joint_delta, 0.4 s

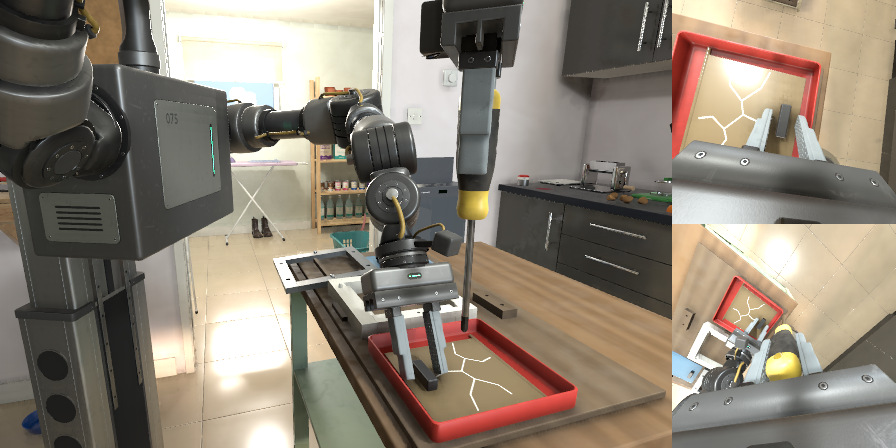R joints 142 28 -137 85 -78 45 -32, 545 -345 1196, 0 0 -100, -26 -96 0, 32. L joints 95 -18 -106 69 -47 0 113, 527 -239 938, 19 -46 -87, -92 -39 0, 33. Torso joints 730. Base. Camera 474 -670 1216, -12 97 -23, 99 12 0

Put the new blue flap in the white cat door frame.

R501500501501500500501468 L524509501525499508521500 B500500500
